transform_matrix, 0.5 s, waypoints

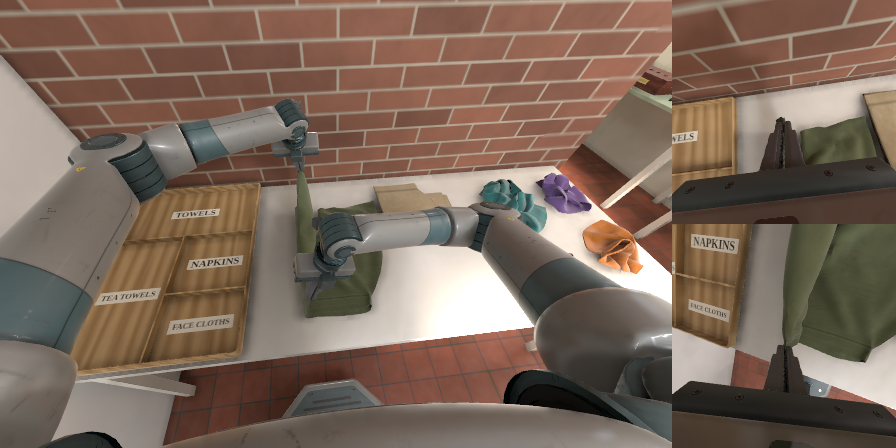R 400 28 951, 0 29 -96, 9 -95 -29, 3. L 818 36 1048, 47 0 -88, 0 -100 0, 4. Base. Head -7 51. Camera 133 -9 1565, 63 -7 -78, -11 -99 0
right matrix: 0.996 0.090 -0.002 0.400 0.086 -0.954 0.287 0.028 0.024 -0.286 -0.958 0.951; gripper: 0.003
left matrix: 0.882 0.001 0.472 0.818 0.001 -1.000 0.001 0.036 0.472 -0.001 -0.882 1.048; gripper: 0.004
base: 0.000 0.000 0.000
head: -0.114 0.884

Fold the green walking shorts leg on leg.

right matrix: 0.996 0.089 -0.002 0.400 0.086 -0.954 0.288 0.028 0.024 -0.287 -0.958 0.952
left matrix: 0.884 0.002 0.468 0.818 0.003 -1.000 -0.003 0.037 0.468 0.004 -0.884 1.048; gripper: 0.000
